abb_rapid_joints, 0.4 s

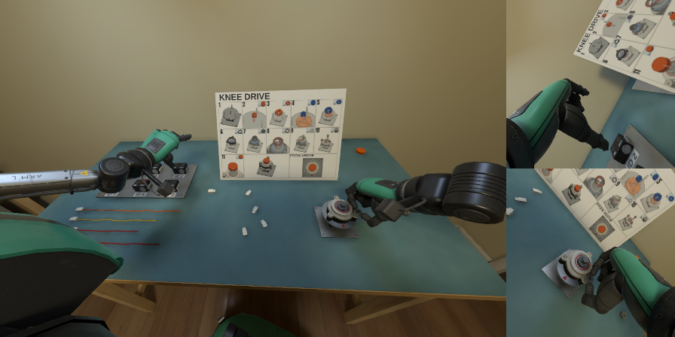R joints 120 56 -124 126 66 -42 45, 449 -109 67, -1 -1 -100, 81 59 -2, 7, tips 17 30 106, 18 61 107, 6 43 70, -10 40 62, -22 39 56. L joints 54 114 -76 134 -31 -34 102, 459 435 132, 63 32 -70, -77 24 -59, 69, tips 15 12 123, 15 -101 125, 7 -43 75, -10 -40 66, -21 -39 60. Torso joints 244. Base. Head 22 36. Camera 135 32 452, 67 30 -68, 37 -93 -5
T_ROB_R: MoveAbsJ [120.2,56.4,-123.6,126.0,66.0,-42.1,44.5], vmax, fine, tool0;
T_ROB_R: g_MoveTo 7.3;
T_ROB_R: Set_thumb [16.5,29.6,105.9];
T_ROB_R: Set_index [18.2,60.9,107.2];
T_ROB_R: Set_middle [6.4,43.0,69.8];
T_ROB_R: Set_ring [-9.6,39.8,62.2];
T_ROB_R: Set_little [-21.6,39.5,56.2];
T_ROB_L: MoveAbsJ [54.5,113.7,-75.9,133.9,-31.3,-33.7,102.1], vmax, fine, tool0;
T_ROB_L: g_MoveTo 69.3;
T_ROB_L: Set_thumb [15.2,12.1,123.0];
T_ROB_L: Set_index [15.0,-101.1,125.1];
T_ROB_L: Set_middle [6.6,-43.3,74.6];
T_ROB_L: Set_ring [-9.7,-40.1,66.2];
T_ROB_L: Set_little [-21.2,-39.4,60.0];
Set_torso [243.8];
Set_base [0.0,0.0,0.0];
Set_head [22.0,35.9];

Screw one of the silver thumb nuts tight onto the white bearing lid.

T_ROB_R: MoveAbsJ [116.0,50.8,-118.3,129.8,52.3,-63.8,84.4], vmax, fine, tool0;
T_ROB_R: g_MoveTo 0.0;
T_ROB_R: Set_thumb [19.8,53.4,93.6];
T_ROB_R: Set_index [22.6,40.1,94.1];
T_ROB_R: Set_middle [6.4,43.2,68.1];
T_ROB_R: Set_ring [-9.6,40.3,60.2];
T_ROB_R: Set_little [-20.5,39.7,55.5];
T_ROB_L: MoveAbsJ [54.4,113.6,-75.8,133.8,-31.3,-33.6,102.1], vmax, fine, tool0;
T_ROB_L: g_MoveTo 69.6;
T_ROB_L: Set_thumb [15.2,12.4,123.4];
T_ROB_L: Set_index [15.0,-105.2,124.2];
T_ROB_L: Set_middle [6.6,-43.3,74.7];
T_ROB_L: Set_ring [-9.7,-40.1,65.5];
T_ROB_L: Set_little [-21.0,-39.4,60.0];
Set_base [0.0,-0.1,0.0];
